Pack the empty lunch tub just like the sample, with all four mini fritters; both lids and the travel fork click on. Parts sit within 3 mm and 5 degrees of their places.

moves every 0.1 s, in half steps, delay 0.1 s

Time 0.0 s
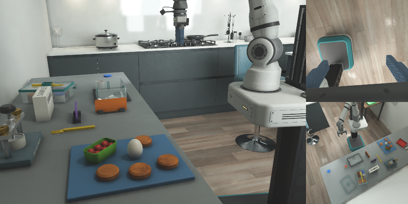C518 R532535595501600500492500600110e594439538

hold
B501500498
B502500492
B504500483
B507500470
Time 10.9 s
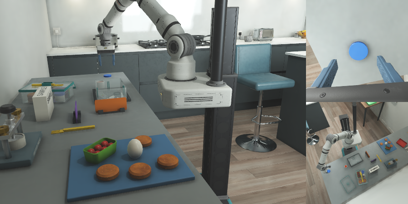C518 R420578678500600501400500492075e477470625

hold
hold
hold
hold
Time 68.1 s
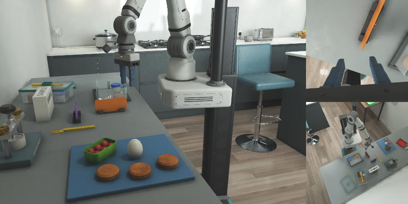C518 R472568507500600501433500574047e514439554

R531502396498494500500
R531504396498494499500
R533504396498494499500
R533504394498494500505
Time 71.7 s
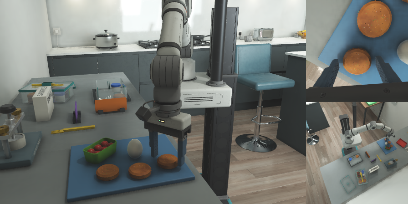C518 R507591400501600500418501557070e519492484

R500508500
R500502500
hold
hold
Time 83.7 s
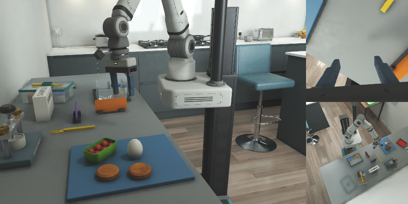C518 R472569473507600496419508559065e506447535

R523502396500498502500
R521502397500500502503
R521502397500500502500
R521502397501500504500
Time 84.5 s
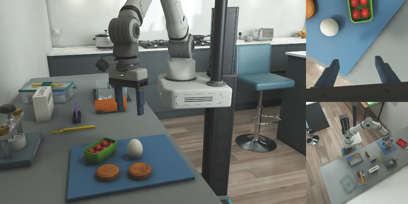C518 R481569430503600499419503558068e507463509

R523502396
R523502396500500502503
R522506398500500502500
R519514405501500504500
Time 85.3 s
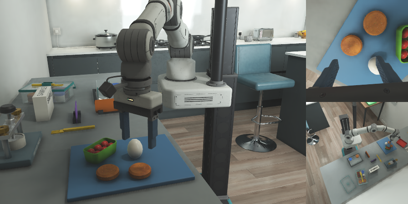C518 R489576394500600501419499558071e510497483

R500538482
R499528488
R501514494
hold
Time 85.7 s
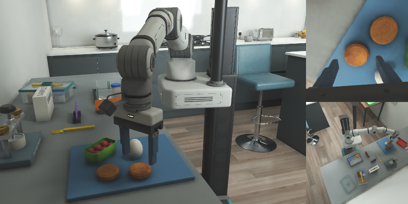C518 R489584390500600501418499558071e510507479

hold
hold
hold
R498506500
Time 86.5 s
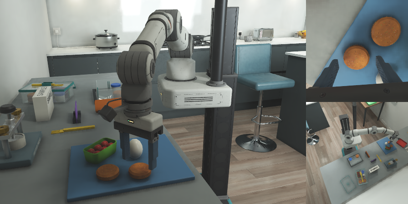C518 R489587390500600500418500558071e510509479

R500528500500500498500
R500524500
R498518500
R500508500
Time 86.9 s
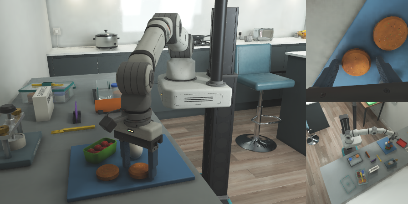C518 R489592390501600500418500558071e509511478

hold
hold
hold
R500500500500500500497
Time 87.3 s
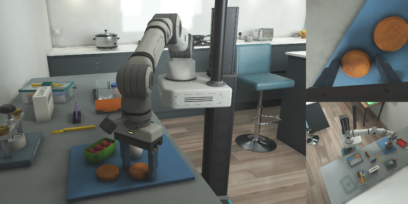C518 R489593390501600500418500558071e509512478

hold
R500500500500500500497
hold
R500498500500500500497
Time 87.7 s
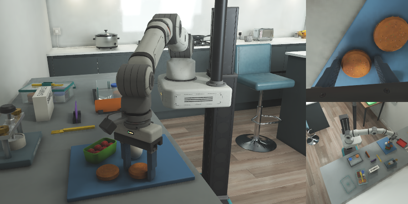C518 R489593390501600500418500558065e509512478

hold
R500500500500500500497
R500500500
R500500500500500500497
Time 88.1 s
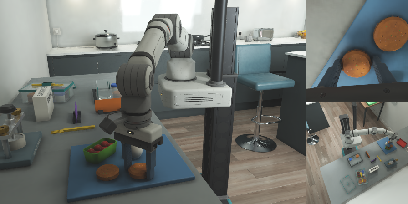C518 R489593390501600500418500558059e509512478

hold
R500500500500500500497
hold
hold
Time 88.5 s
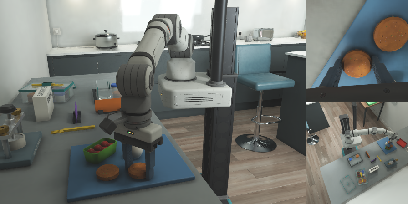C518 R489593390501600500418500558055e509512478

hold
hold
hold
R500486502
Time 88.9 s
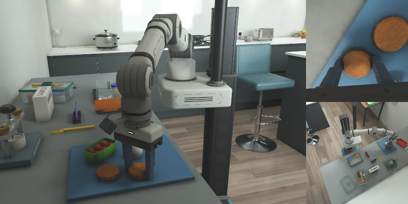C518 R489593390501600500418500558055e509512478

R500468502
R500446502
R499434504
R498422509
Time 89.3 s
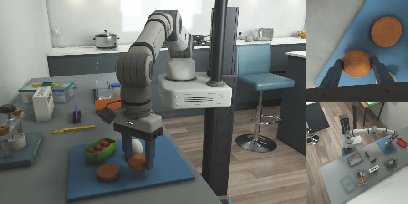C518 R489586391501600500418500558055e510509479

R496416517
R491432539500508500500
R482456564498516500500
R475480586498522499500
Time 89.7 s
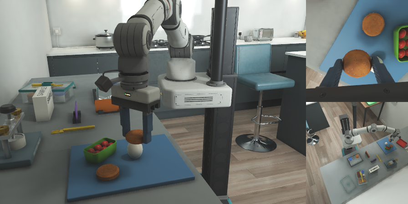C518 R487571396500600500421501561055e510496484

R471492597498524499500
R470498601498524499500
R470498601498524499500
R470496601498524499500
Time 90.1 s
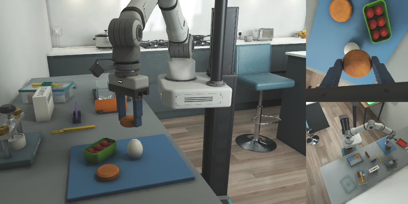C518 R481570416501600497432503573055e508475497

R468498602498526499500
R468498600498526500500
R470498599498524500500
R470498599498524499500
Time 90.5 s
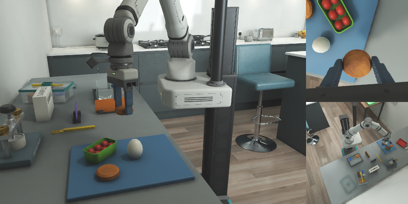C518 R475569437501600494446505584055e506462511

R468498600498524499500
R468498600500526498500
R470498601500526498500
R472500601498524500500
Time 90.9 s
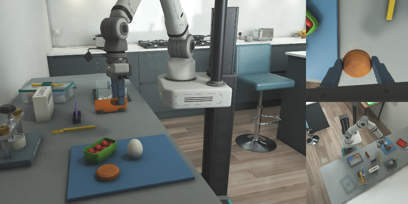C518 R468569458501600492462508592055e504453524

R470500599498524500500
R470500599498524499500
R468500600498524499500
R468500602498524500500
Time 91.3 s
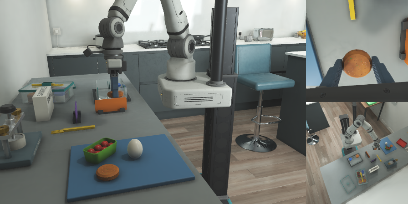C518 R462569478500599490479510597055e504447536

R470500601498524500500
R470500601498526499500
R470500599498526499500
R470498601498524500500
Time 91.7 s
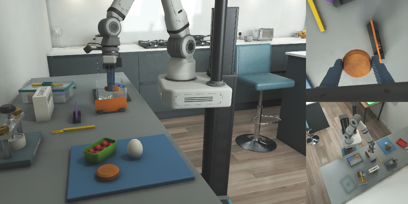C518 R455569500499599487497513599055e504443547

R470498601498524500500
R470498601498524500500
R468498600498526499500
R466498600500526498500
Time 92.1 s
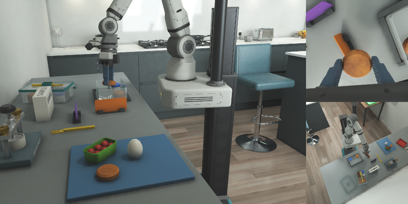C518 R449569521496599485515515598055e505441557

R466498602500524500500
R468500602498524500500
R469504596498524499500
R472522576500520498500
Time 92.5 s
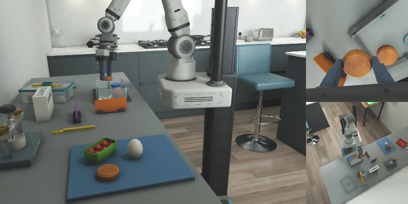C518 R443569542494599484532517593055e505440565

R479544552500514500500
R487562524
R493566504
R497556497
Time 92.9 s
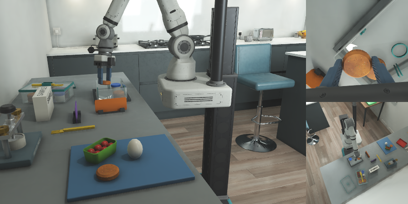C518 R439578551494598484540517590055e496443568

R499540496
R502520500
hold
hold
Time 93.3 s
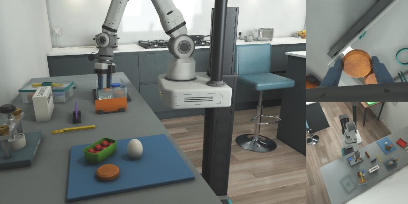C518 R439586550493599484540517590055e488447566

hold
R500502500
R500504500
R500506500
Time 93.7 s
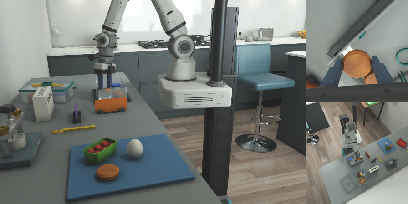C518 R439586550493599484540517590055e487447566

R500508500
R500510500
R500512500
R500512500
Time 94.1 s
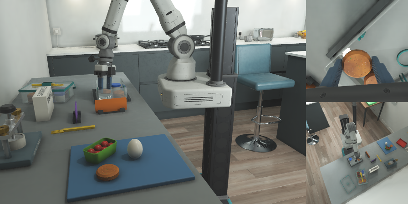C518 R439588550493599484540517590055e486447566

R500512500
R500510500
R500510500
R500510500498502500500
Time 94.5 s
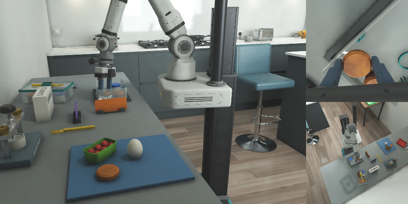C518 R439590550493599484540517590055e483449565

R500510500
R500510498
R501508498
R500508498
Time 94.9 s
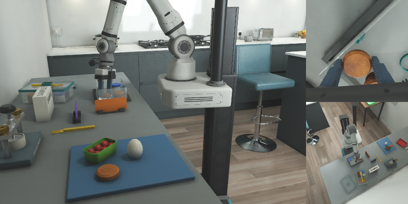C518 R439593550493598483540518590055e481450565

R500508500
R500506498
hold
hold
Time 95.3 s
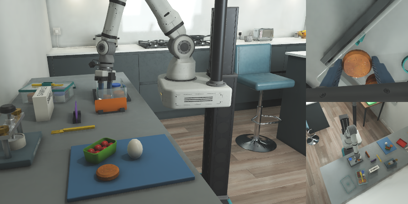C518 R439594550493598483540518590055e480451565

hold
hold
hold
hold
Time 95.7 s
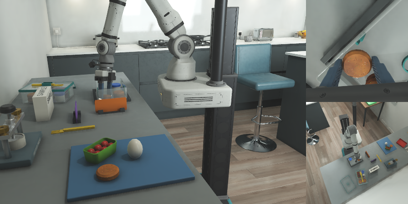C518 R439594549493598483540518590055e480451565

hold
R500500500500500500504
hold
hold
